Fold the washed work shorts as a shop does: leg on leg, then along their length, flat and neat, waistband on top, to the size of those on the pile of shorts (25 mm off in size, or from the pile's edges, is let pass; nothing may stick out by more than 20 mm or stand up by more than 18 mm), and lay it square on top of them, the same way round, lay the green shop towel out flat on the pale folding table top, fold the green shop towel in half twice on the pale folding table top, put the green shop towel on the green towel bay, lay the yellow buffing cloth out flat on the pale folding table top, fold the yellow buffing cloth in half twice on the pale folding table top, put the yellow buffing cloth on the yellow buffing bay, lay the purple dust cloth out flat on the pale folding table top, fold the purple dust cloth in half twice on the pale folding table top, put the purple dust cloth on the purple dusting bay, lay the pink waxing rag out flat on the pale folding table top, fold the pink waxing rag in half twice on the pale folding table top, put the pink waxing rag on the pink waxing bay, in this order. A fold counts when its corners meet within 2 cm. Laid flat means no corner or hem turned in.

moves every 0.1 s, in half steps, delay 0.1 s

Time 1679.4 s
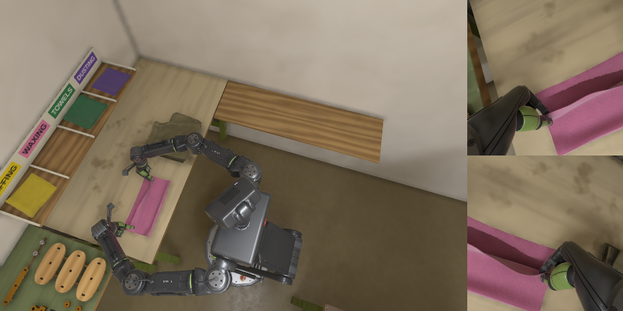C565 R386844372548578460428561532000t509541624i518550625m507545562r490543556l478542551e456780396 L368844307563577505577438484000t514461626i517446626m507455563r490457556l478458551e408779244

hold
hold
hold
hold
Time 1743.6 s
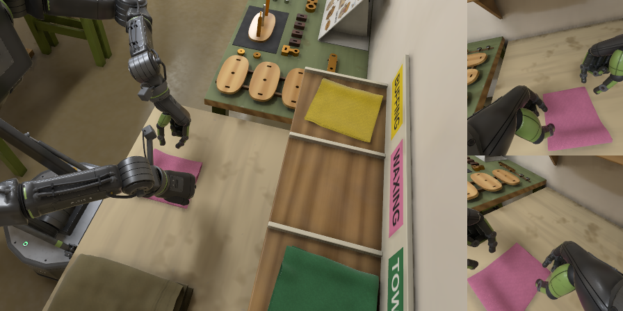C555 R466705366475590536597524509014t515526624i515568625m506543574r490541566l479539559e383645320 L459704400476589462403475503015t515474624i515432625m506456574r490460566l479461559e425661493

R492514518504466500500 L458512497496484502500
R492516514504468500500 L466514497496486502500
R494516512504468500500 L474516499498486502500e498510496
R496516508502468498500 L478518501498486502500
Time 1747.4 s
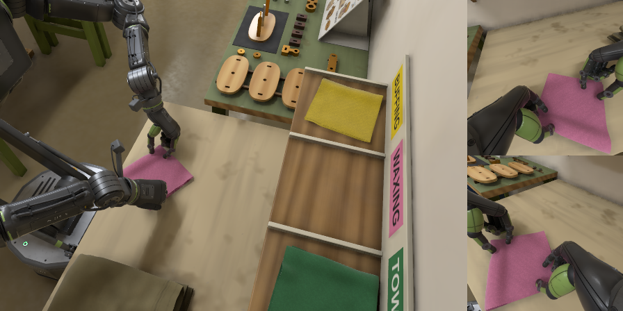C555 R446720370477589540597521509015t515526624i515569626m506544575r490541566l479539559e370655309 L449720403467587464406473522014t515474625i515433625m506456574r490460566l479461559e420668500

R464504507500518502500 L500504502502516500500i498494501
R464506507500518502500i499499499 L498502500500518500500
R464504507500518502500 L498502500500518500500
R466504509500518502500 L498504498500516500500i499494501
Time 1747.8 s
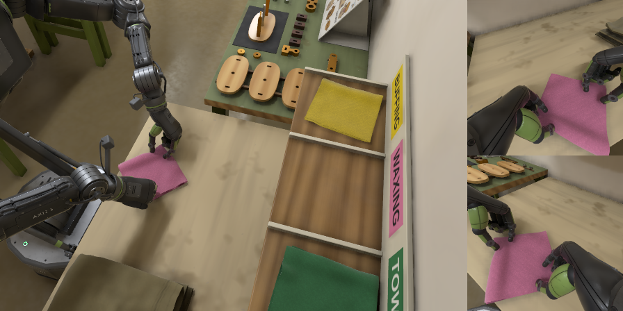C555 R439720372483589543598521495014t515526624i515568626m506544575r490541566l479539559e365654305 L449720403462587470410473535014t515474625i515433625m506456574r490460566l479461559e421667499

R466504509500518502500i500499500 L498504498502516502500
R466504511500518502500 L496504496502518502500
R466504511500518502500 L496502496500518500500
R466504511500516502500 L496502496500516500500
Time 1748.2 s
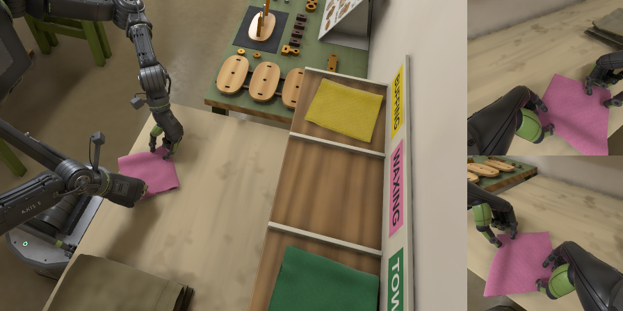C555 R434720373488589545596521484014t515526624i515567625m506544575r490541566l479539559e362655303 L449720403459587474415473544014t515474625i515433625m506456574r490460566l479461559e421667498

R466504513500516502500 L496502494502516500500
R468504513500518502500 L494504494502516502500
R468504515500518502500i499501500 L494504494500518502500
R468504515500518502500 L494502494500518500500
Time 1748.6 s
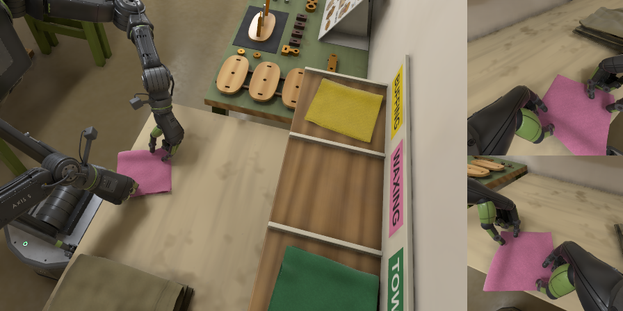C555 R427720376495588546593521470014t515526624i515567625m506544575r490541566l479539559e359658302 L449720401455587480421473555015t515474625i515432626m506456574r490460566l479461559e422667496

R468504515500518504500 L494502492500516500500i500495500
R468504517500518504500 L492504490500518500500
R468504517500518502500 L490504490502518500500
R470504517500518502500i499501501 L490502492502516500500
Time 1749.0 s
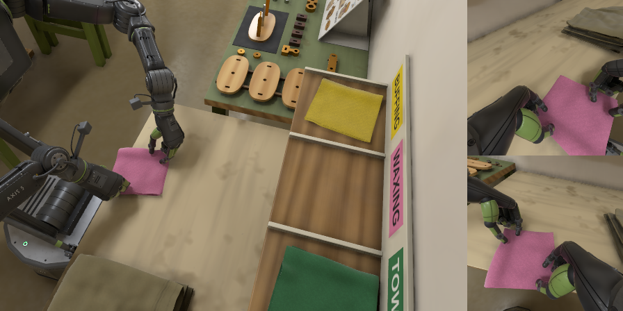C555 R422720379499588547589522460014t515526624i515567625m506544575r490541566l479539559e359660303 L448720400454587485428473564015t515474624i515431625m506456574r490460566l479461559e423667493

R472504517500516502500 L490502492500516502500i499496501
R480504513500510502500 Li499497501
Lt500496499i500501500
L496504500502502500500t501491498i501507498m500501498r500499498l500500498
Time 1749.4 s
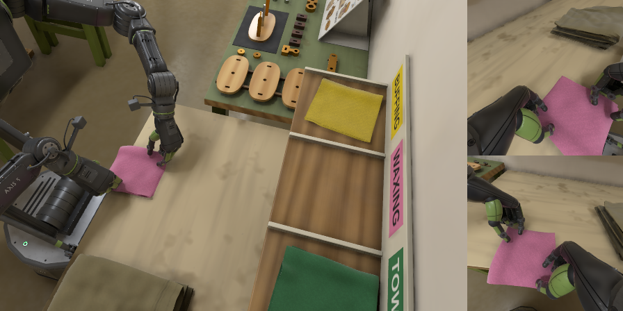C555 R418720381505588546584521450014t515526624i515568626m506544575r490541566l479539559e359663304 L447720398452587489435473571015t515474624i515431625m506456574r490460566l479461559e423667491

Ri499500500 Lm500500497r500500497
L498502502t500495499i500504499m500500497r500500497l501500497
Lt500499500m500500497r500500497
Ri499501500 Lt500502501i500498501m500500497r500500497l501499498
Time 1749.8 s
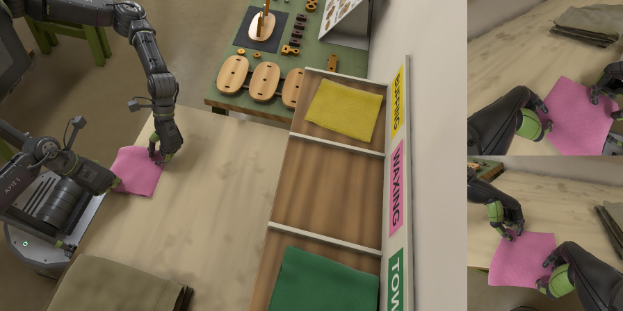C555 R418720381505588546584522450014t515526624i515567626m506544575r490541566l479539559e359663304 L446721398452587491436472571004t516465623i516437624m506456571r490460563l479461557e423667490

Lm500500497r500499498l500499498
R494502502 L498494502t499502501m500500499l500500499
R494494504i499501500 L498486500i499498501m500500501r500499501l500500501
R494486504 L498478500i499498501m500500502r500500502l500501502
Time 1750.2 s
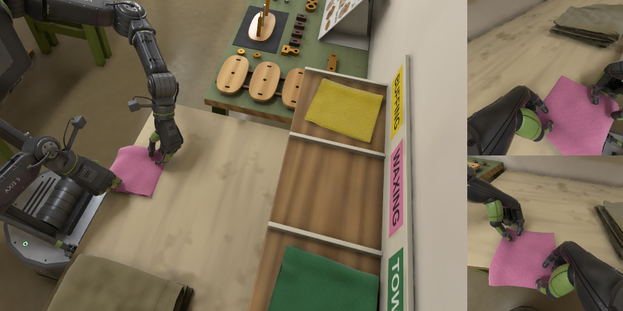C555 R418720382505588546584522450014t515526624i515567626m506544575r490541566l479539559e359663304 L446720399452587491436472571006t516467624i516436624m507456568r490459561l479460555e423667491

R496478504 L500474500t500506501i499497501m500500502
R498476502i500500499 L500476502t500506500m500500502r500500502l500500502
R498476502i501500500 L498476500t500505500m500500502r500500502l500500502
R498480502 L498480500m500500502r500500502
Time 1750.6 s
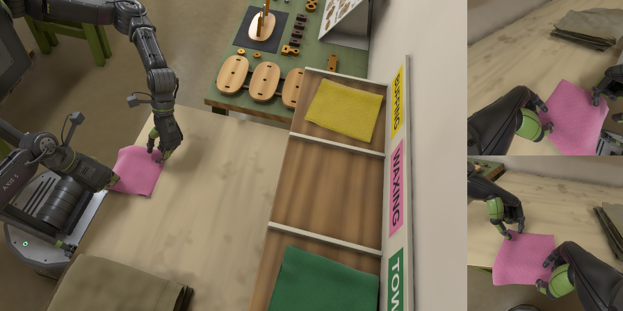C555 R417716382504588547584522450014t515526624i515568625m506544575r490541566l479539559e360662304 L447716398452587491435472571012t515472625i515433626m507456570r490459563l479461557e424665491

R498488500 Lm500500502r500500502l500500502
R498494500 Lm500500502
Lm499500502l500500501
Lr500501501
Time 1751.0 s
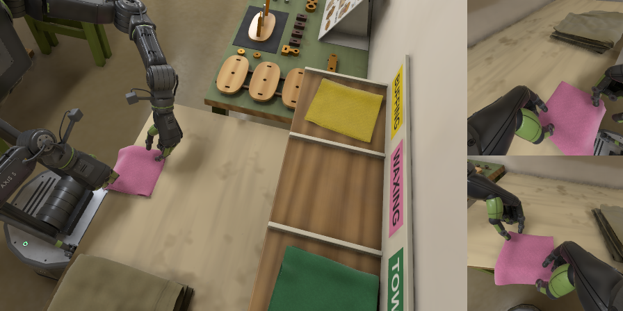C555 R417714382504588547584522450014t515526624i516568626m506544575r490541566l479539559e360661303 L447714398452587491435472571014t515474624i515432626m507457573r490459565l479460559e424664491

R496496500498498498500t500490500i499509500 L496496502498498498500t500509500i500491500m500500501
R492492500498496494500t500478500i499521500 L488490508496496496500t500521500i500479500
R486488500496494490500t500473500i499526500 L480484515494494492500t500527500i500474500
R478484501492490484500 L470480517490490486500
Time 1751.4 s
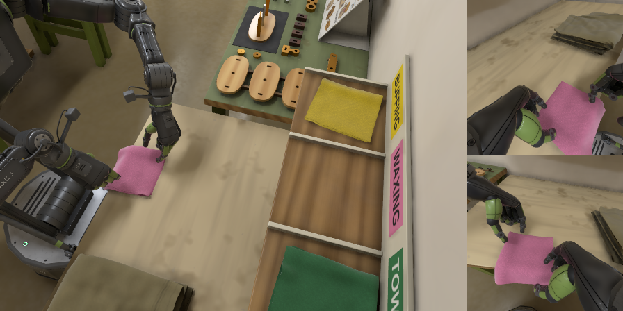C555 R416713382506589546585519452036t515512625i515583626m506544575r490541566l479539559e359661303 L445713399454588488434475570035t515487625i515417626m506457574r490460566l478461560e424664493

R476482501489488480500 L464478519488488484500
R476482503489486478500 L459476523486486482500
R480484503489484478500 L457478523484486482500
R482486500489484476500e484498490 L457484521483486480500
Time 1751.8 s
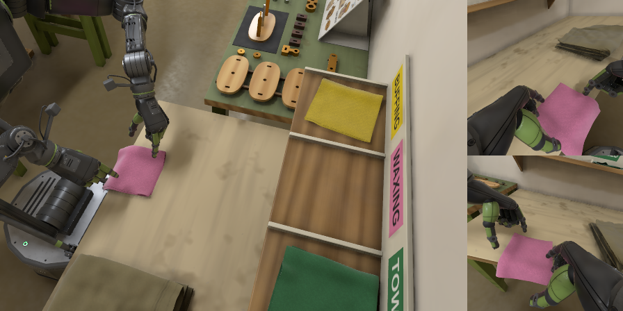C555 R412710382515591540591503459057t515497624i514596626m506544575r490541566l479539559e356661301 L438708403467591475425491565057t515503624i515405626m506457574r490460566l478461560e420664504

R486490500489484476500 L460490517483486480500e471514543
R492494500489486476500 L462494513485486480500
R496496502489488476500 L466496511485488478500
R498500502491490476500 L466502507487488476500
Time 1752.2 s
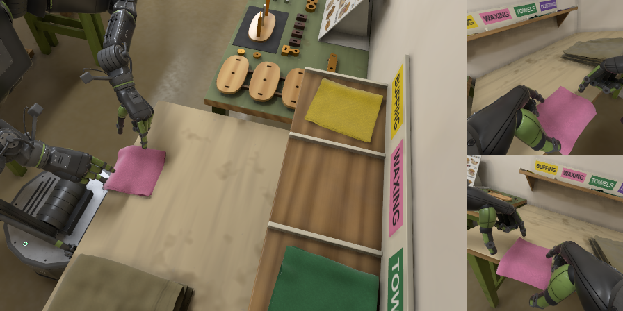C555 R410708382526590534594484470057t515497624i514596626m506544575r490541566l479539559e352661299 L431706406484591462418510557057t515503624i515405626m506457574r490460566l478461560e413668514

R500500502493492476500 L466502503487488474500
R502502502493492476500 L468504501487488472500
R504504504493492476500 L472508503487488474500
R506506502493492476500 L474510503487488474500
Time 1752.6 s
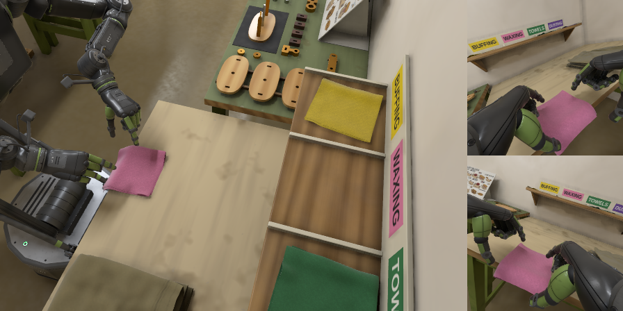C555 R412708382542585531591463479057t515497624i514596626m506544575r490541566l479539559e348666299 L424708407508587452418533546057t515503624i515405626m506457574r490460566l478461560e404680518

R504506502493492476500 L476510503487488472500
R502506502493492476500 L476510501487490472500
R498508504493492476500 L476510503487490474500e456542501
R496510504493494474500 L480510505487492472500
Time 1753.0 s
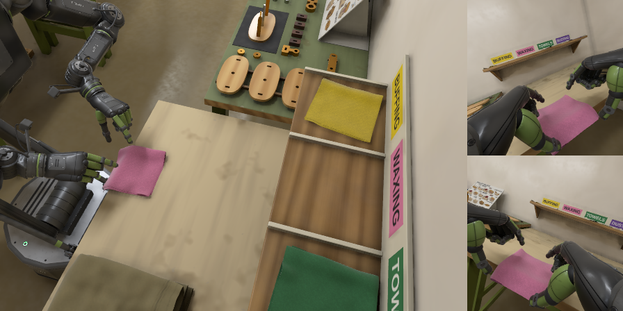C555 R413710382553580530585449486057t515497624i514596626m506544575r490541566l479539559e345669299 L420709407526580446422550537057t515503624i515405626m506457574r490460566l478461560e396688518

R492512504493496472500e488524506 L482512504489494470500
R484514504493500470500 L480518505491496470500
R480518507493502468500 L480522507489498470500
R478524509493500470500 L482522508489500470500
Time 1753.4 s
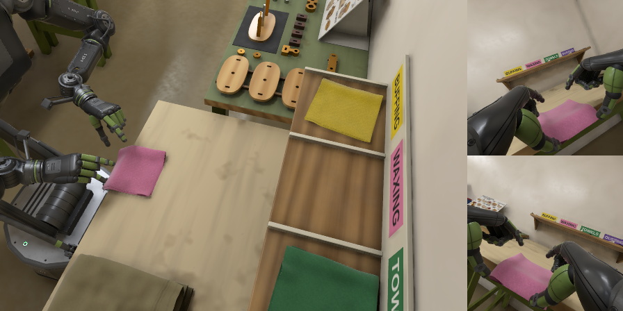C555 R411713383570567526570430491057t515497624i514596626m506544575r490541566l479539559e341677302 L417713408546567441435570529057t515503624i515405626m506457574r490460566l478461560e384696520

R482526508493500470500 L484522506491500470500e470514503
R486528504493502470500 L486526504491500470500
R490528502493502468500 L490528502489498470500
R494526500493500470500 L494528502489498470500
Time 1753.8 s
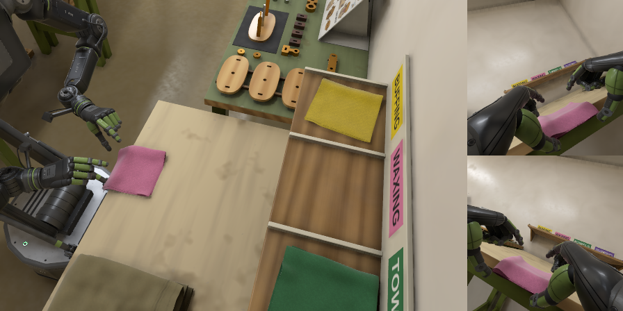C555 R408718384582553523555417494057t515497624i514596626m506544575r490541566l479539559e339683305 L414718409557553438450583524057t515503624i515405626m506457574r490460566l478461560e379699520

R496524502495500472500e511528524 L498526502489498470500
R498524500495502472500 L502524502489498474500
R500522498497502476500 L502520500491500478500
R502518498498502482500 L502516500494500482500
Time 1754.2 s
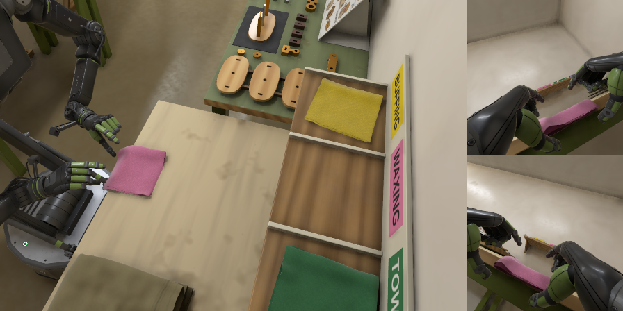C555 R408723384591535521536407497057t515497624i514596626m506544575r490541566l479539559e340690310 L414723409567535435467593516057t515503624i515405626m506457574r490460566l478461560e377703516

R502512500498502488500 L502512500494498488500
R502506500498500494500
R502500500500500498500 L500500500500500498500
L500498502
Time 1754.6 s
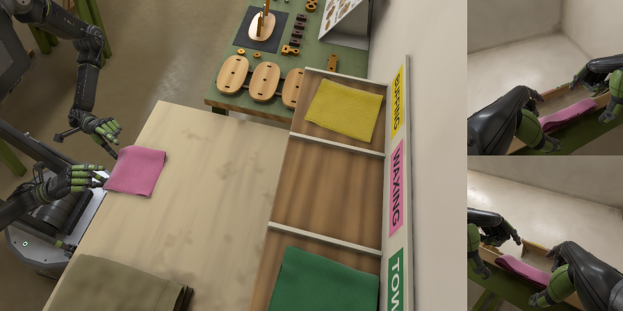C555 R408725384594528520529404498057t515497624i514596626m506544575r490541566l479539559e341693313 L415725409570528434474596513057t515503624i515405626m506457574r490460566l478461560e377705513

hold
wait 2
R500500498 L500500500
R502500498
hold
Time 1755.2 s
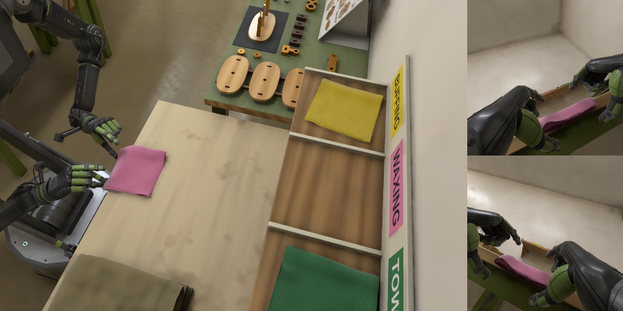C555 R408725383594528520529404498057t515497624i514596626m506544575r490541566l479539559e341693313 L415725409570528434474596513057t515503624i515405626m506457574r490460566l478461560e377704513

hold
hold
R502498500500500498500 L504498498
R508498500500500496500 L510498496498500498500
R514496500500502494500 L516500496498498494500
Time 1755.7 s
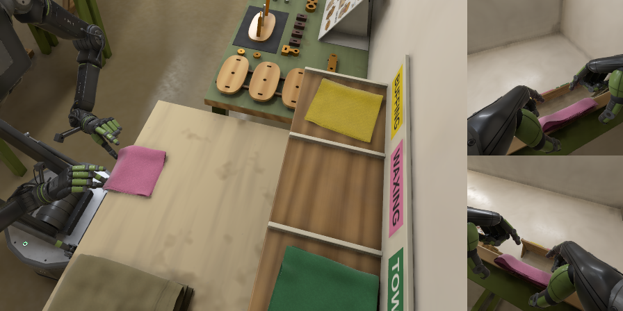C555 R409725383594528520529404498057t515497624i514596626m506544575r490541566l479539559e341693313 L415725409570528434474596513057t515503624i515405626m506457574r490460566l478461560e377705513

R516494500498502492500 L518500496498498492500
R518494500498502492500 L520496495496498494500
R520494497 L522494495496498494500
R520496497500500498500 L522496495
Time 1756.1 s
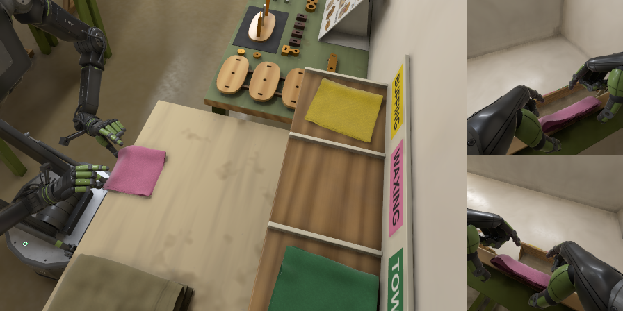C555 R412724383596523518523403499057t515497624i514596626m506544575r490541566l479539559e343694315 L419725408572523434479597511057t515503624i515405626m506457574r490460566l478461560e379705511

R518496496500500498500 L520498495
R520494495 L520498495
R520494495 L520498495
R516496496 L516496496
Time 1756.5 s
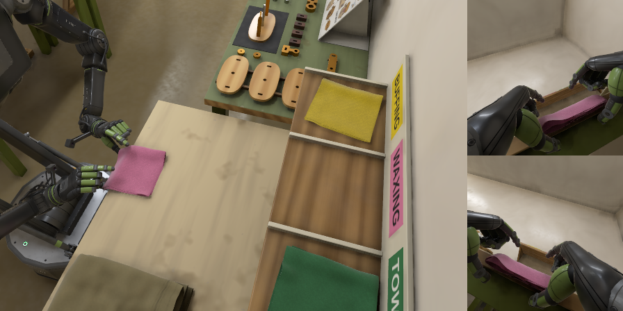C555 R417723382596521518522402498057t515497624i514596626m506544575r490541566l479539559e345693315 L424724406573521435480598510057t515503624i515405626m506457574r490460566l478461560e381705509

R510498496 L510496496
hold
hold
hold
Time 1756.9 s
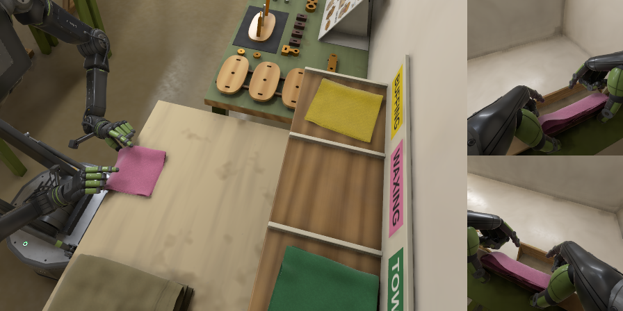C555 R419723381596521518522402499057t515497624i514596626m506544575r490541566l479539559e346693315 L426724406573522435480597510057t515503624i515405626m506457574r490460566l478461560e382705508

hold
hold
R498500502
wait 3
R496496500 L498496502
R494496500 L496494504
R492496500 L494492504
